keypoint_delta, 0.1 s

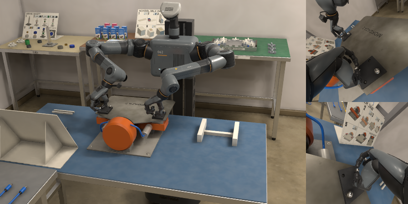R -323 867 1817, -1 100 2, -89 0 -45, 7, tips 16 29 108, 25 60 109, 6 45 64, -14 42 56. L -22 867 1729, 1 100 -1, 94 -1 -34, 6, tips 18 -29 107, 25 -59 108, 6 -45 64, -13 -42 57. Base. Camera 990, -1 41 91, 100 3 0

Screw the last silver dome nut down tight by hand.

R497500499502500508503501490t501497500i500504501m500500506r500500506 L501499499505501510492500490t500502500i501493500m500502507r500501505
